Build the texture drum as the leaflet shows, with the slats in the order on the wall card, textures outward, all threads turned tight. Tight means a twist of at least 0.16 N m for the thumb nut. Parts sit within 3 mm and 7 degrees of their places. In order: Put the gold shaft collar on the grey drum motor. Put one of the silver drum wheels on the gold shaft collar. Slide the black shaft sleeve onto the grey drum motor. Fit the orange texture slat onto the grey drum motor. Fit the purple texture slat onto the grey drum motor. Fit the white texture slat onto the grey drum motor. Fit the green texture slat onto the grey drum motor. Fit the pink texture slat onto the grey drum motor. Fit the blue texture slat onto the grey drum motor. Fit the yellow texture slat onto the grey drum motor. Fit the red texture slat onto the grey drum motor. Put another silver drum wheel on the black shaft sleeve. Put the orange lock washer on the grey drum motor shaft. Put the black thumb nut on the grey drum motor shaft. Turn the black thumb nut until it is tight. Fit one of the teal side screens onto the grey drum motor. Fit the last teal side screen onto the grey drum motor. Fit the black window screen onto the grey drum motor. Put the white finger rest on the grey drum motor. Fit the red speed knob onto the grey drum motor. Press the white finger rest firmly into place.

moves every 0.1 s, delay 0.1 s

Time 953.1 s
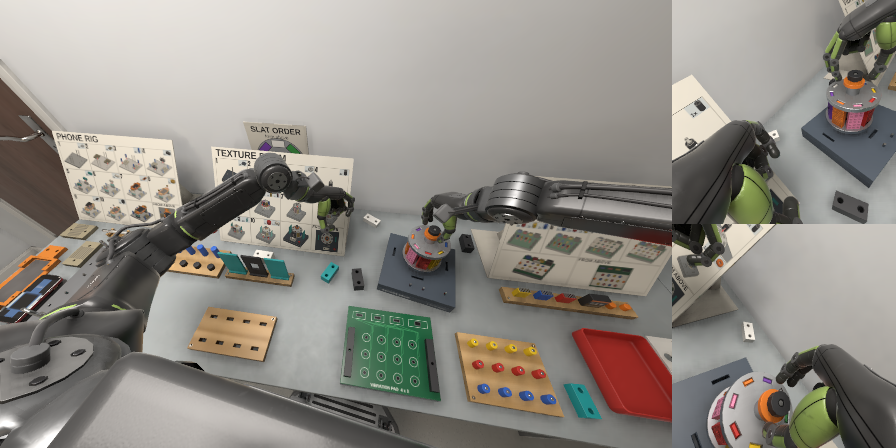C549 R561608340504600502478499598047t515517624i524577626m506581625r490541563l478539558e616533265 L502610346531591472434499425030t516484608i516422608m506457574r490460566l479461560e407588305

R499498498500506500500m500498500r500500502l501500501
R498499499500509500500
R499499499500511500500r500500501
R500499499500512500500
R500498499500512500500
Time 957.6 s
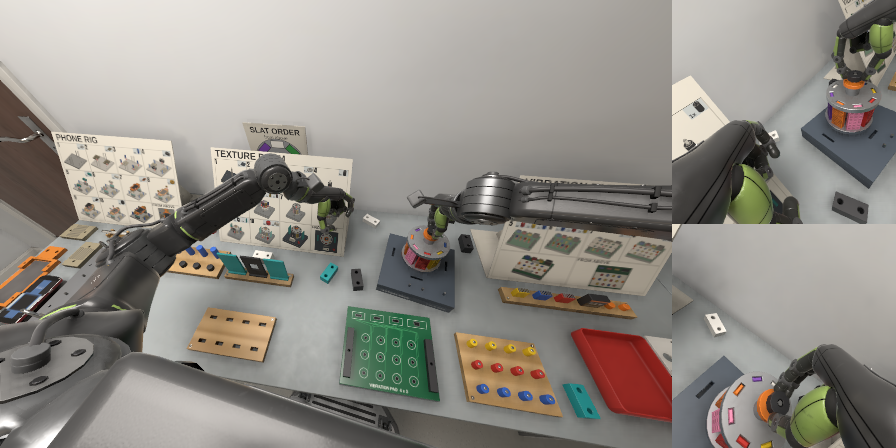C549 R560608340504600500519499598020t514528624i520563626m509563625r490541557l479541552e611533271 L502611346531591472434499425030t516484608i516422608m506457574r490460566l479461560e407588304

R499499498500508500500t507543478r499501499l500501499
R498499498500507500500
R498499498500506500500
R498499498500504500500
R499499498500502500500t510543478m494478489r500501500
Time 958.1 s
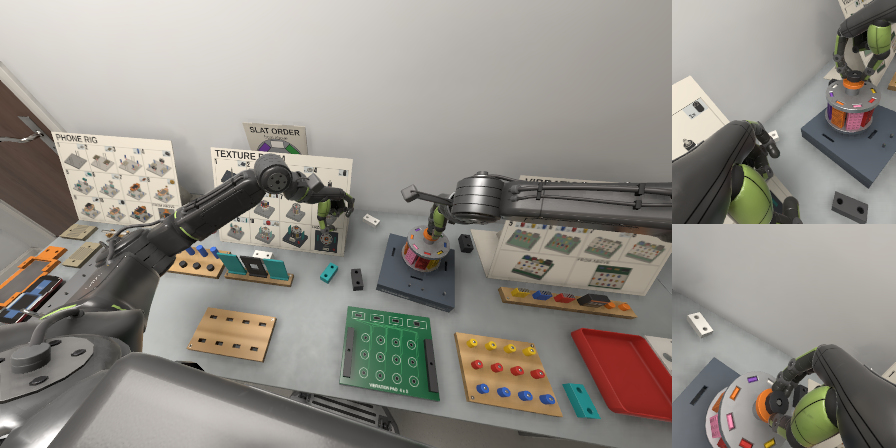C549 R561608340504600500533499594019t512528624i524563626m511563625r490542556l478542551e609533273 L501610346531591472434499425030t516484608i516422608m506457574r490460566l479461560e406588305

R499499498
hold
Rt511543478i495476490m493477488
hold
R499499498500501500500
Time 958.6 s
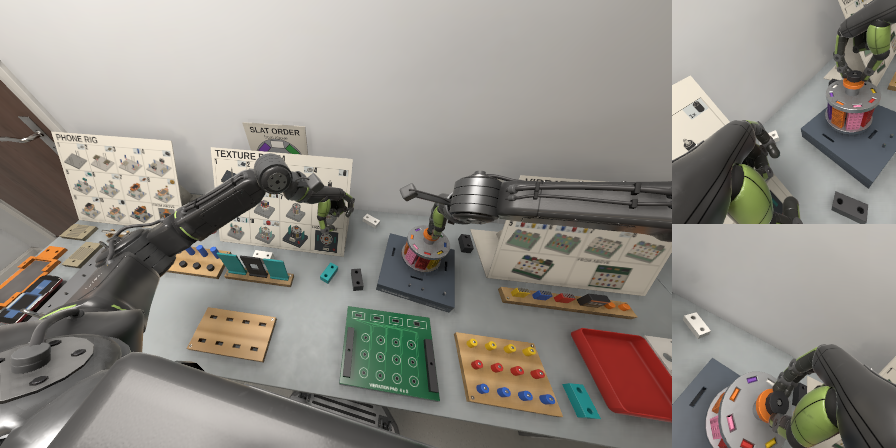C549 R560608340504600500535498594020t512528624i521563626m510563625r490543556l478542551e608533273 L501610346531591472434499425030t516484608i516422608m506457574r490460566l479461560e406588305

R500500498500503500500t513543478
R500500498500505500500
R499500498499506500500
R500500498499507500500t515544477m495477487
R500499498500508500500
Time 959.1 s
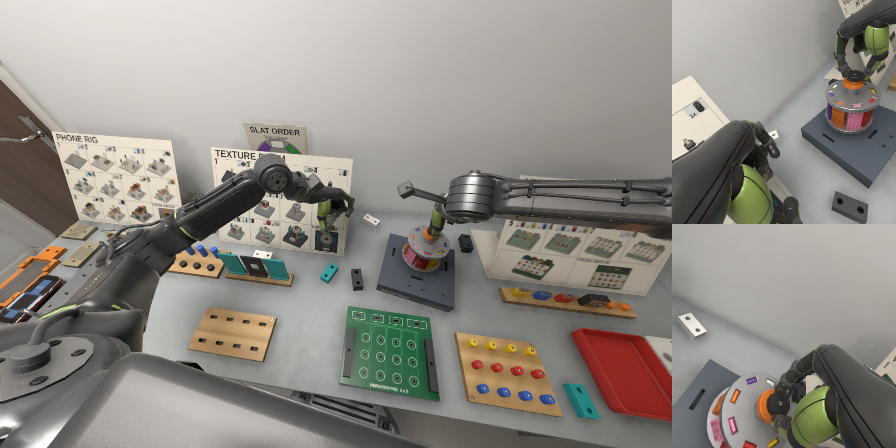C549 R560608340504600500541499591020t510528624i520563626m510563625r490543556l478542551e607533275 L501610346531591472434499425030t516484608i516422608m506457574r490460566l479461560e406588305

R500499498500509500500
R500499497500508500500e492497506
R501499497500507500500
R501499497499506500500t519544477m496476487
hold
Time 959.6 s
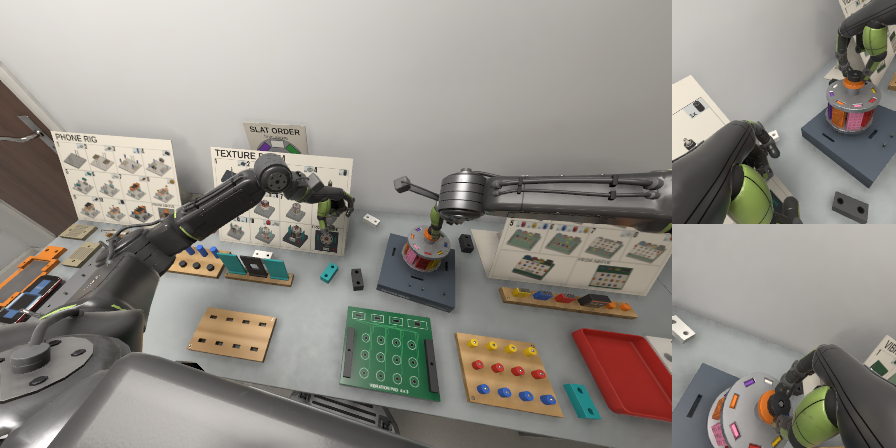C549 R560608340504600500551498586019t508528623i519563626m509564625r490543556l478542551e605532276 L502610346531591472434499425030t516484608i516422608m506457574r490460566l479461560e407588304

Rt521544477
Rt521544476i501474489m499480489
hold
Rt516541479m501490495
R496499502501501500500t505517494i501486496m502503502
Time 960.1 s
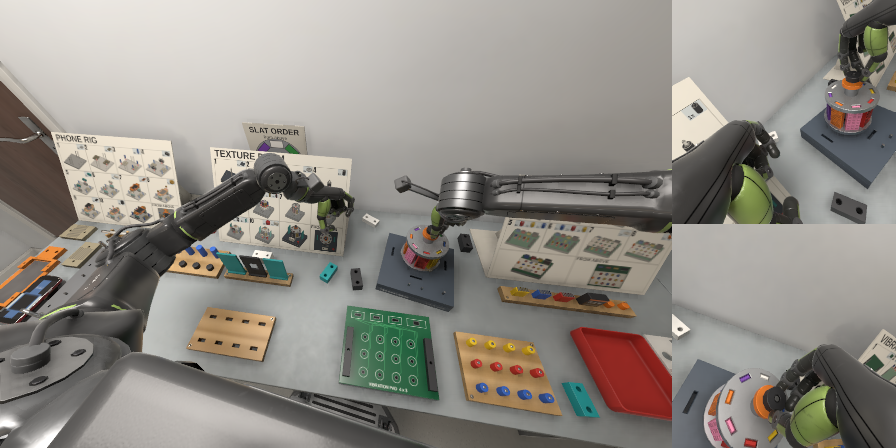C549 R561608340504600498553499585010t515532623i520566626m503547616r490543556l478542551e604532278 L501610346531591472434500425030t516484608i516422608m506457574r490460566l479461560e406588305

Rt496497501i499498500m499512507
Rt496495500i498500499m499514506
Rt496493500i497502499m499516507
Rt499486500i499510499m498527508r500499502l500499501
Rt502489501i501511499m499530509r500500504l501498505
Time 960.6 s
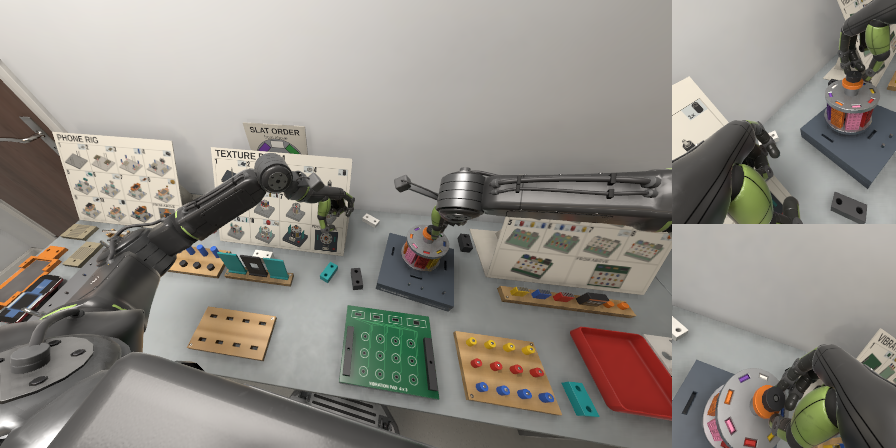C549 R561607340505600499554499584019t512525624i518569626m504550617r490543556l478542551e604532278 L502610347531591472434499425030t516484608i516422608m506457574r490460566l479461560e407588306

Rt503494500i504507499m502536509r500499503l500498504
Ri504501500m504523504r500498506l501498504
Rt501500500i503498500m503501500l501498503
Ri502498500m501492499r500501503l501499503
Rr500500502
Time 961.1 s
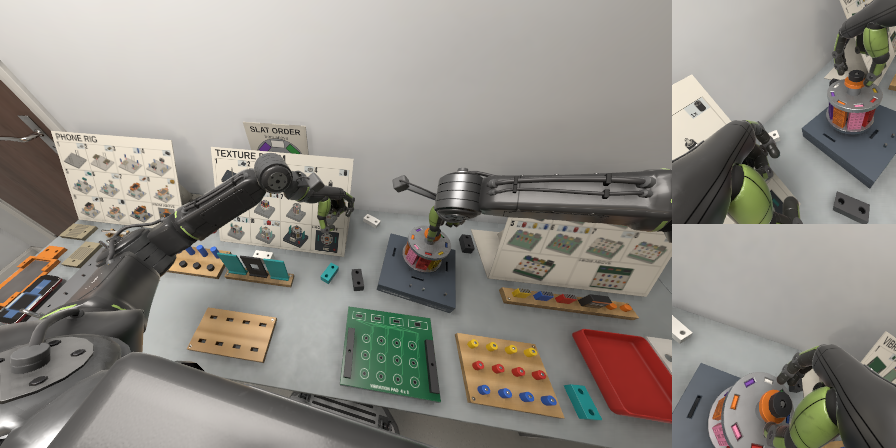C549 R560608340504600499554499584047t515517624i523577625m507582626r490540563l479538557e604532277 L502610346532591472434499425030t516484608i516422608m506457574r490460566l479461560e407588304

Rr500500502l500500501
Rt500501500l500500501
hold
Rl500501501
R500494499 L495498498501499500500
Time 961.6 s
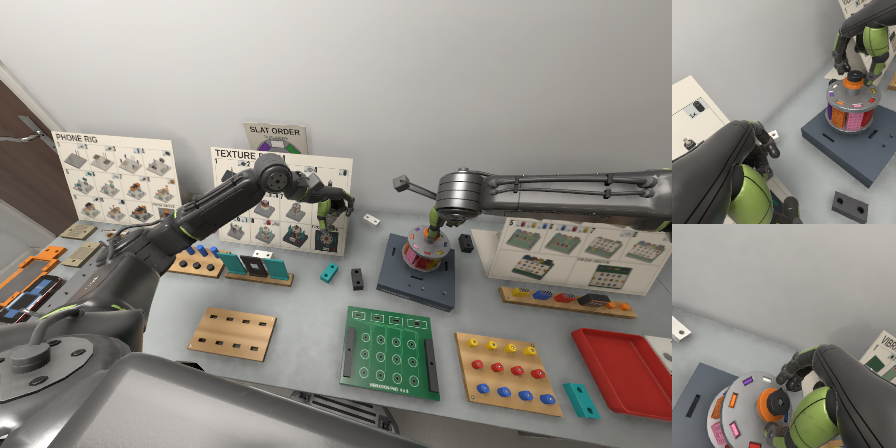C549 R560608340504600499554499584044t515517624i524576625m506577625r490541566l479538559e604532277 L502610346531591472434499425030t516484608i516422608m506457574r490460566l479461560e407588305

R500487499 L488497497501498500500
R499482498 L477495496500496500500
R499481498 L468494495500494500500
R496481498 L462494494500493500500
R492484497500499501500 L460494495500492500500
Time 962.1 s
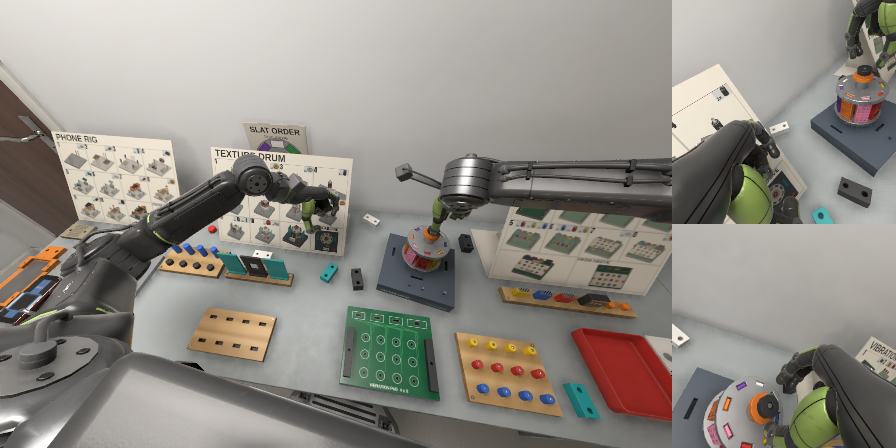C549 R560600340504600499554499584044t515517624i524576625m506577625r490541566l479539559e605529276 L490608345533591475440500420030t516484608i516422608m506457574r490460566l479461560e398586300

R485489496501498502500 L459494495500492500500
R479495495501497502500e491496506 L457495495500492501500
R471500494502496503500e488498510 L457494494500492501500
R463501494502495505500t500502500i500498500m500498500e486501512 L459494494500492500500
R458502493502494506500t500504500i500495500m500490500e483503514 L459494493500492500500
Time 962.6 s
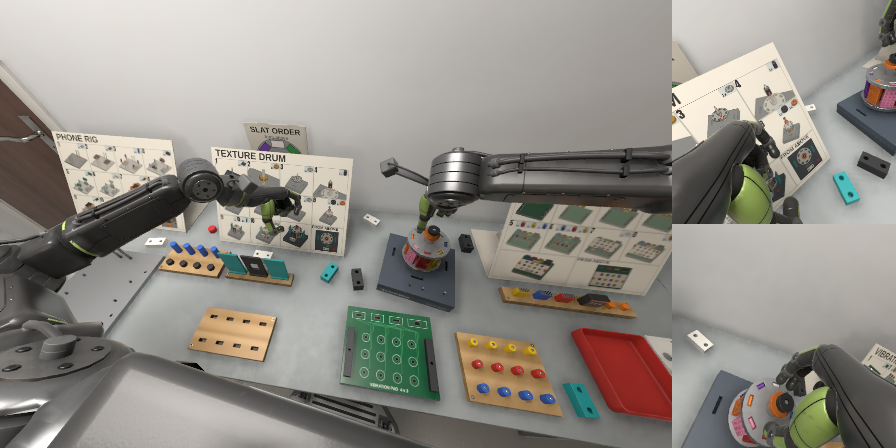C549 R548597338500600502549499587044t515518624i524576625m506577625r490541566l479539559e601527278 L467606343536591481453500412030t516484608i516422608m506457574r490460566l479461560e381574285

R457503492503494505500t500504500m500495500e481504515 L459495493500493501500
R457502492503494505500t500504500i500495500m500495500e480504515 L459495493500493501500
R458502493502494506500t500504500i500495500m500497500e479504515 L460496493500492501500
R457502493502495506500e477504515 L459497492500492501500
R457502493502495505500t500504500e475505515 L459497491500492501500
